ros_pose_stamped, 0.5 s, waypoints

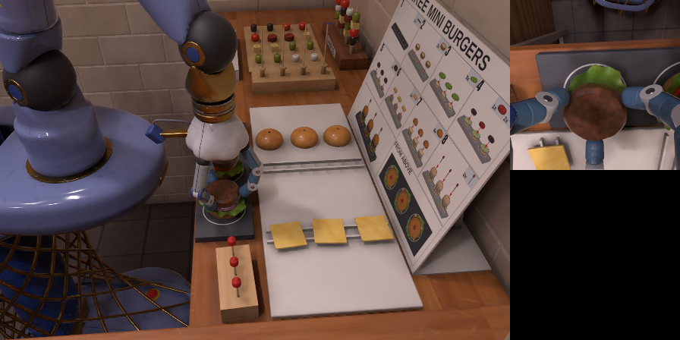R 381 -110 959, 1 0 -100, 39 92 0, 53, tips 0 -34 147, 30 17 146, -30 17 146. Base. Camera 494 -612 1435, -9 76 -65, 99 10 -2
pose: {position: {x: 0.3809, y: -0.1105, z: 0.9592}, orientation: {x: 0.200, y: 0.980, z: 0.002, w: 0.002}}
gripper: {position: 0.0529}
thumb: {thumb_x: 0.0000, thumb_y: -0.0339, thumb_z: 0.1467}
index: {index_x: 0.0302, index_y: 0.0173, index_z: 0.1465}
middle: {middle_x: -0.0301, middle_y: 0.0171, middle_z: 0.1463}
base: {forward: 0.0000, left: 0.0000, turn_left: 0.000}

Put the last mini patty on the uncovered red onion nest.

pose: {position: {x: 0.3812, y: -0.1103, z: 0.9642}, orientation: {x: 0.203, y: 0.979, z: 0.001, w: 0.003}}
gripper: {position: 0.0562}
thumb: {thumb_x: 0.0000, thumb_y: -0.0350, thumb_z: 0.1467}
index: {index_x: 0.0313, index_y: 0.0179, index_z: 0.1464}
middle: {middle_x: -0.0312, middle_y: 0.0176, middle_z: 0.1463}
